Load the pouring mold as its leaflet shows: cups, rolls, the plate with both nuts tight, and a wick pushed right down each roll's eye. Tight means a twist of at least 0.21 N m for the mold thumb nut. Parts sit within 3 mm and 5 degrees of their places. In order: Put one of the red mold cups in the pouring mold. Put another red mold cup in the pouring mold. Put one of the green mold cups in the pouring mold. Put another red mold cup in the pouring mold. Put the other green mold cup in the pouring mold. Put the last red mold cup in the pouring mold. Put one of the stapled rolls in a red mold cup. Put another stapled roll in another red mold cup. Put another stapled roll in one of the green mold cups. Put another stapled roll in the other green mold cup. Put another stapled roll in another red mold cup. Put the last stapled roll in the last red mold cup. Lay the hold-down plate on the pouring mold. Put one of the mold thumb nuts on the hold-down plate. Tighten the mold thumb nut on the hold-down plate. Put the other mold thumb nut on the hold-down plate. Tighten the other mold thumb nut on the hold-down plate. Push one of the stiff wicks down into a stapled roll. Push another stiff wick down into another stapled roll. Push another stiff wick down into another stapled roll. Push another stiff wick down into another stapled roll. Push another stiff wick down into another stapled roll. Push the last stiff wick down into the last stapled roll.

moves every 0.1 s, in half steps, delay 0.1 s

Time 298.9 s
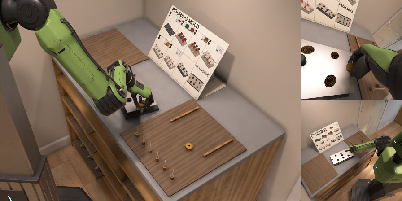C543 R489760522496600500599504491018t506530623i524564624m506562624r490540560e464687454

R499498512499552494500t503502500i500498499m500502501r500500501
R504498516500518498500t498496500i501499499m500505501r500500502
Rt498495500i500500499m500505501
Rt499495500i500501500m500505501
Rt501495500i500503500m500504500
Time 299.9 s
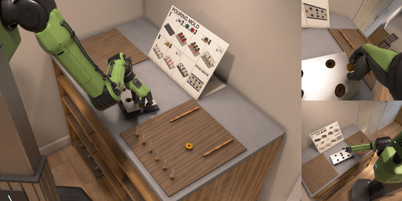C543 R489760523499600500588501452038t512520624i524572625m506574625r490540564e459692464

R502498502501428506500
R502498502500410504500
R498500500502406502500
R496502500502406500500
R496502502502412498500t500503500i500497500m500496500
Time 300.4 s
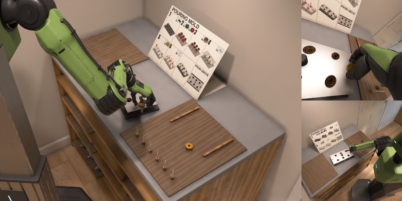C543 R489760523496600499599504511037t515521624i524573625m506573625r490540566e466684451

R496500502502444498500t500511500i500489500m500488500
R498500500502478500500i500489500m500488500
Rt500502500i500495500m500499500
Rt501509498i499500499m500499498r500500499
Rt503523492i499494497m500491495r500500497
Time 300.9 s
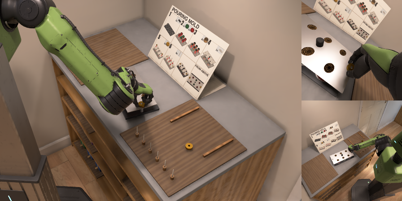C543 R489760523498600499586503552024t515525625i524563626m506565626r490540566e471677445

Rt504531488i498489495m499486493
Rt504533486i498488495m499486493r500500497
R502500502500502500500t503533486i498487495m499485493r500500497
R502498502500512500500
R504498500498524500500r500500497
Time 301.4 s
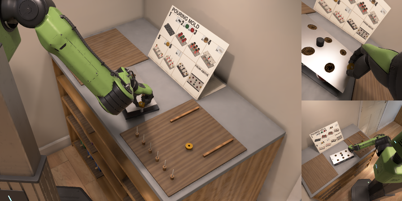C543 R488760523497600499586503551020t517528624i523563624m505565624r490540562e471677445

R504498500498530500500t501532486r500501497
R504498500500532500500
R504500498500532500500
R504500498498530500500i498490497m500484493r500501498
R504498496498520500500
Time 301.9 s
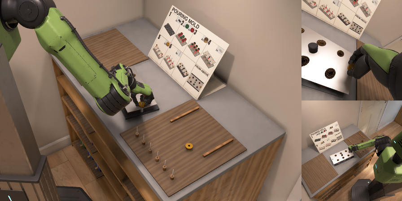C543 R488760524496600499596504529020t513529623i523561623m506566624r490541558e468681448

hold
Rt508532486r499501499
hold
Rt506525491i499493497m499487494r500501500
Rt501509498i500498499m499495499r501500500
Rt499499500i500501500m500501500r501499500
Rt499498500i500502500m500502500
Rt500498499i499503500m500503499
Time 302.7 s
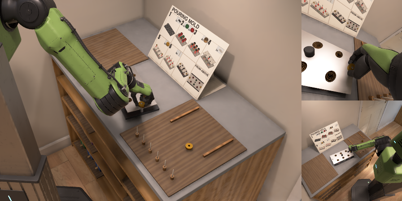C543 R489760524496600499598504521022t512527624i524562624m507567625r490543556e467683449

Rt500497499i500504500m500504500
Rt501494500i500508501m500505501r500499505
R500500502500500500500t503495501i500508501m500503501
R500500502500498500500t503498501i500505501r500499505
R498500502500490500500r500499506
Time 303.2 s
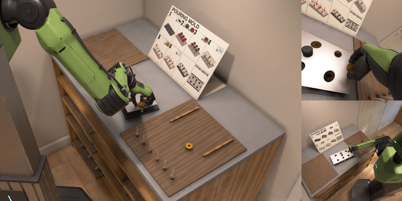C543 R489760523496600499598504520036t513520624i523571625m507572625r491541559e467683449

R498500500500484500500
R500500500500486500500
Rr499500502
hold
R500500498t500504500i500496500m499496500
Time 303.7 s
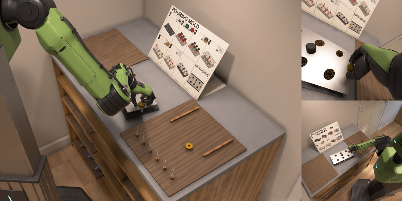C543 R489760523496600498596504529037t515520624i523572625m507572625r490540565e468681448

Rt500512500i500489500m499488500
Ri500488500
Rt500502500i500501500m500501500
Rt501509497i499500499m500498498r500500499
R500500500t503524491i498493496m500491494r500500497
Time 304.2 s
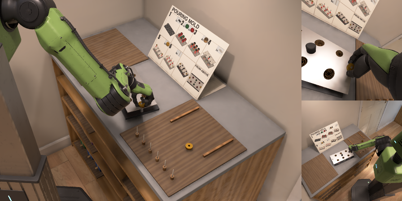C543 R489760523496600498596504529024t515525625i524564626m506566626r490540566e468681448

Rt504536484i498484494m499483492
Rr500500497
R502498502500502500500t504536484i498483494m499482492r500500497
R502498502500514500500m500482493
R502498502500524500500r500500497
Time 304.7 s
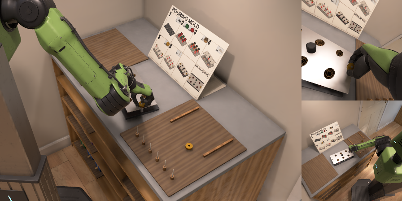C543 R489760523496600498596504529021t515528624i523564624m505565624r490540562e468681448

R502498500500530500500i498485495m500483493r500501497
R502500500500530500500
R502500500500530500500r500501497
R502498500500528500500
R502500498500520500500
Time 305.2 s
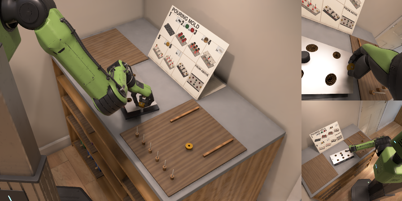C543 R489760523496600500600504505020t511528624i524562624m507565625r490541558e465685452

R502500498t511536484m499482492r500501499
hold
hold
Rt506520494i499493498m499490496
Rt499500500i500499500m499500500r500499500
Rt499499500i500501500m499501500
